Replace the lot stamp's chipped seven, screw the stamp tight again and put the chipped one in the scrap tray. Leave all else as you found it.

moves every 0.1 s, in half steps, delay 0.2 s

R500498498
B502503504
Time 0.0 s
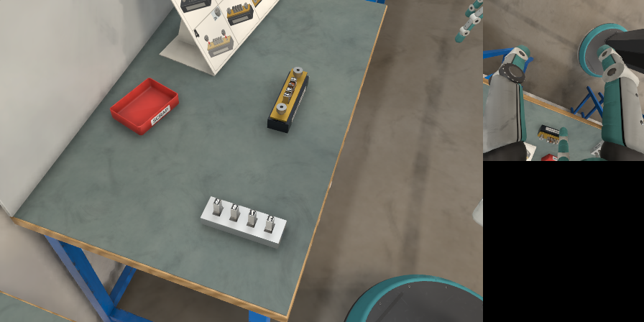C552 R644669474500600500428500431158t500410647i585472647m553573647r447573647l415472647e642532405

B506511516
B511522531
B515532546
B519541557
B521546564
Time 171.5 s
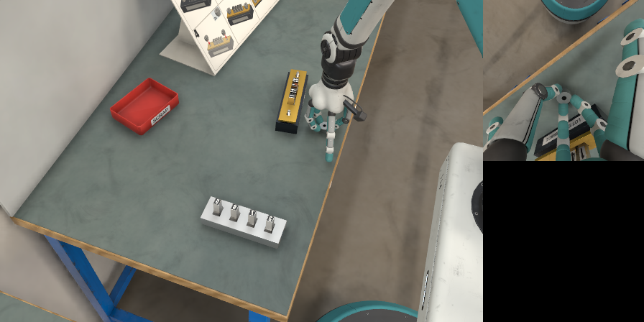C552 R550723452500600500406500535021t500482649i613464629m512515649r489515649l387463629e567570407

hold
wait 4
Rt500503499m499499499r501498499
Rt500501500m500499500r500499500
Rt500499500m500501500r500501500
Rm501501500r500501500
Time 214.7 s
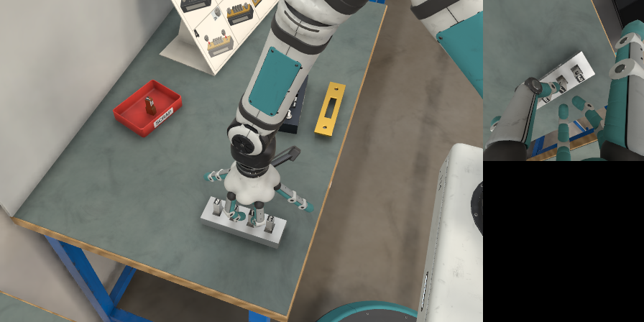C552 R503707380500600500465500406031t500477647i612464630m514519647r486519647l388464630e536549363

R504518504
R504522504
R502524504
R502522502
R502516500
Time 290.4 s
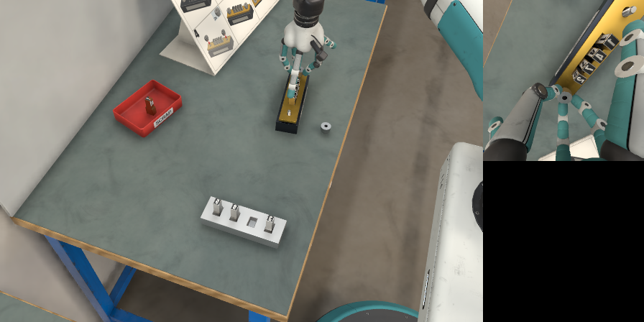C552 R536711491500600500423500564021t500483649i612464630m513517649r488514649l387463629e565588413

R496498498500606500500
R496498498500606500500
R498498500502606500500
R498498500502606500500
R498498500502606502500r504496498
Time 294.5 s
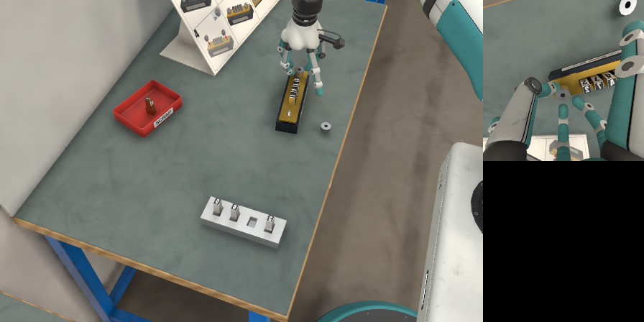C552 R535709491500600500401500484031t500476647i612464630m514519647r486519647l387463629e564587413

R502502496500396500500
R500502498500396500500
R500502498500402500500m501501500
R502500498502440500500
R502498496502480502500
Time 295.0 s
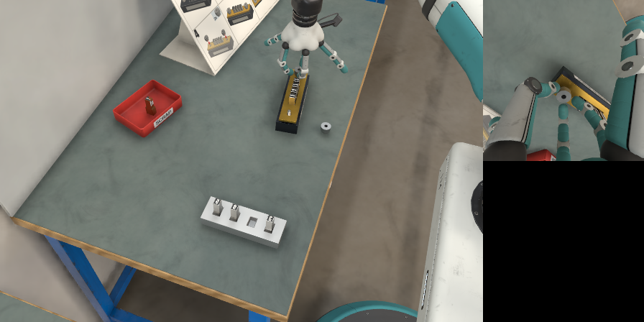C552 R536711491500600499460500408031t500476647i612464630m513519647r486519647l387463629e564589413

hold
R502498498500500500500
hold
hold
R500496498t500504500m499498500r502498500
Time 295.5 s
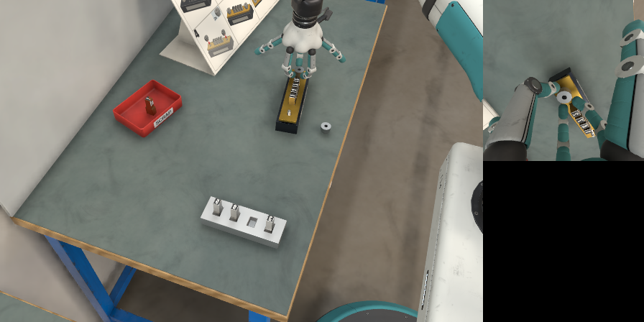C552 R536711491500600500486500401031t500476647i612464630m514519647r486519647l387463629e564588413

hold
hold
Rt500504500m498498500r502498500
Rt500504500m498498500r502498500
Rt500504500r502498500
Rt500505499m499498500r502498500
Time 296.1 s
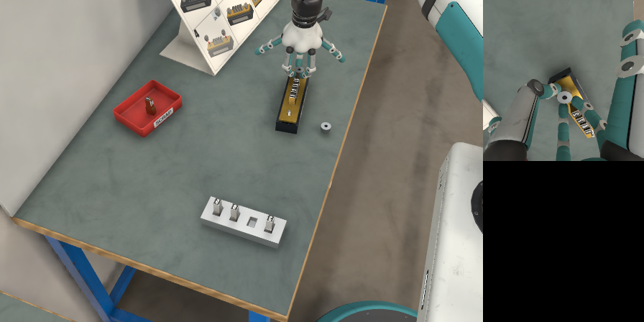C552 R535711491500600500486500401026t500480647i612464630m513518647r488517647l387463629e564589413

Rt500505499m499497500r501498500
Rt500505499r501498500
Rr501497500
Rt500505499
Rt500505499
R502500496500508500500
R502500496500544500500
R502500496500584500500
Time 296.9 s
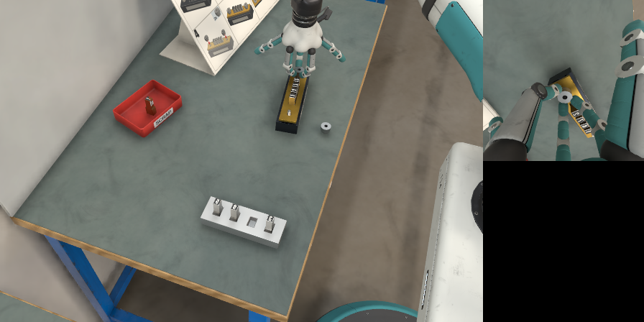C552 R535711491500600500486500401022t500482649i612464630m512517648r489514648l387463629e564588413

R502500496500602500500
R502500496500606500500t500510495
R499500494498606500500t500512494
R499500494498606502500r502498500
R499500494500606500500
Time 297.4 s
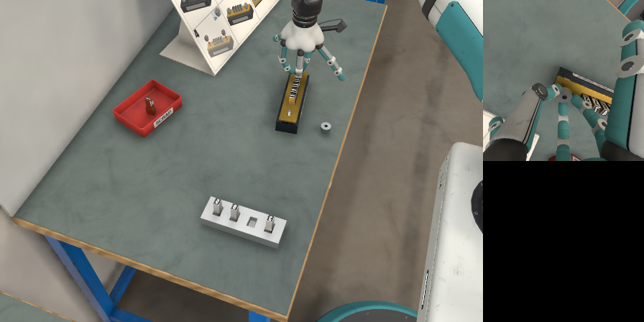C552 R536711491500600501424501435021t500482649i612464630m513515648r489514648l387463629e564588413

R497498492500606500500t500512494
R497498494500606500500
R495498494500606500500
R495498494500606500500
R493498495500606502500
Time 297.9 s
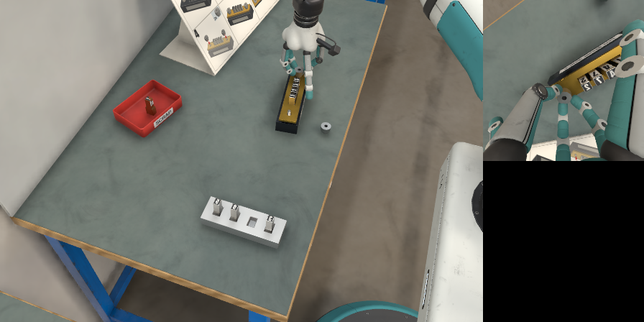C552 R536711491500600500404500529021t500483649i612464630m512516648r489514649l387463629e564588413

R494498497500606502500
R496498498500606500500t500506497
R496498498500606500500t500509496
R496498498502606502500t500510495
R496498500502606502500
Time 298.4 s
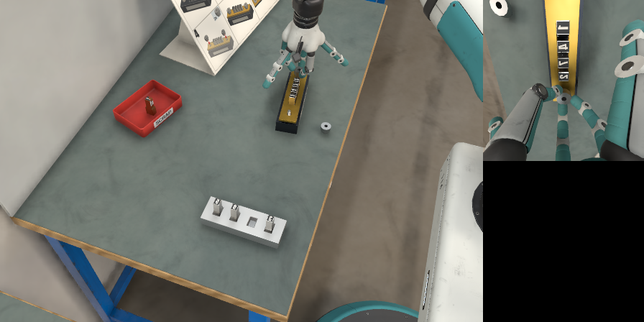C552 R536711491501600500473500596021t500484648i612464630m512516648r487515650l387463629e564588413

R498496500500604500500t500511494r504496498
R498498500500604500500
R498498500502606502500
R500496500502606502500
R502496500500606500500
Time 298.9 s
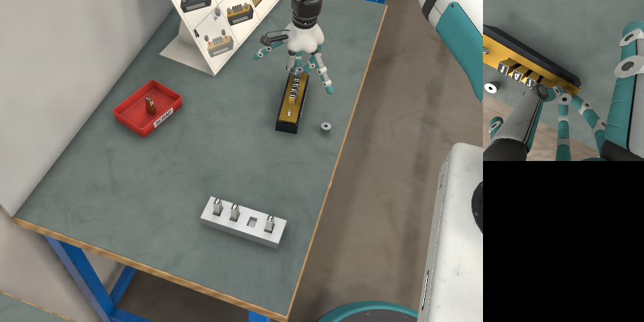C552 R535711490501600499566500575021t500486647i612464630m513517648r488516650l387463629e564589413

R502498500500606500500
R502498500502604500500
R504496498502604500500
R504498498500598502500
R504498498500560502500
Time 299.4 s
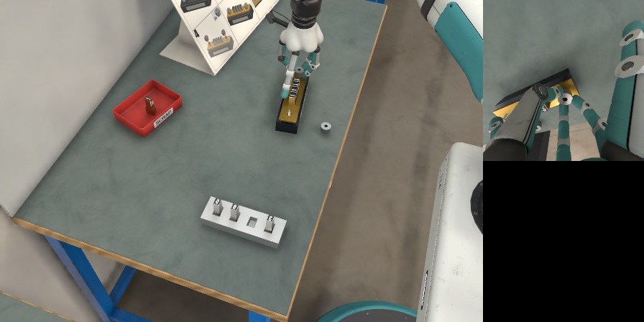C552 R535711491501600500599499484021t500486647i612464630m514517648r489516650l387463629e564589413

R504496496500520500500
hold
hold
Rt500502499m498498499r502496498
R504498496500492500500t500501500m499499500r501499500
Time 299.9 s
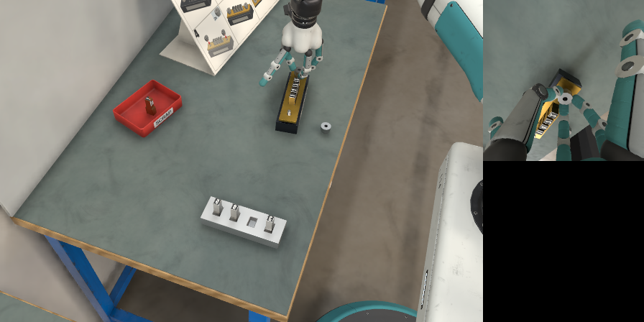C552 R535711491500600500581500441021t500485647i612464630m514516648r489516650l387463629e564588413

R504496496500456500500t500500499m500501500r500501500
R502494496500416500500t500500499r500501500
R502492496500398500500m501501500r500502500
R502492496500394500500t500500499m502502500r499501500
R502492498500394500500t500499499m503503499r498503499
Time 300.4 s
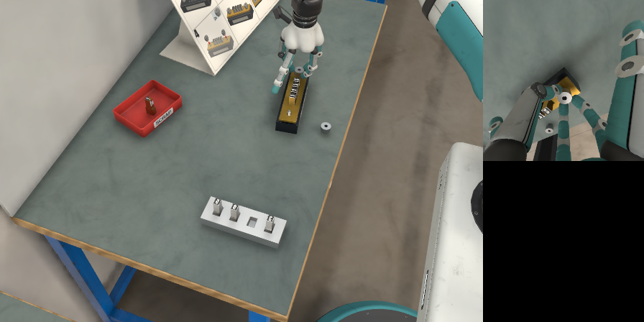C552 R535711491500600500598500480024t500482648i612464630m514517649r488517650l387463629e564588413

R502494498500396500500t500494499m503504499r496504498
R502494498500396500500t500493500m502504499r497504498
R502496498500396500500t500495500m500502499r499501498
R500498498500396500500m498500499
R500498498500396500500m497498499r501499499
